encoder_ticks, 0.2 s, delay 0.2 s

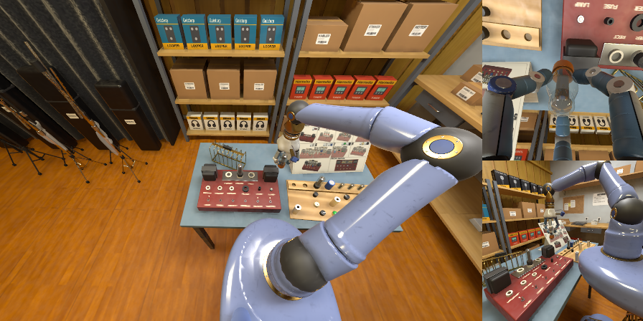R joints 64 43 81 113 -48 68 -25, 461 -37 225, 0 -1 -100, 47 88 -1, 29, tips 0 -23 146, 20 12 146, -18 11 146. Torso joints 595. Base. Head 0 52. Camera 15 151 792, 61 0 -79, 0 -100 0
2776,2542,2973,3332,1505,2822,1762,29,0,-23,146,20,12,146,-18,11,146,595,0,0,2048,2049,2641

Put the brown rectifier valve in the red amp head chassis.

2575,2574,2922,3310,1479,2801,1810,13,0,-7,138,-1,0,134,2,-1,135,595,0,0,2048,2048,2641
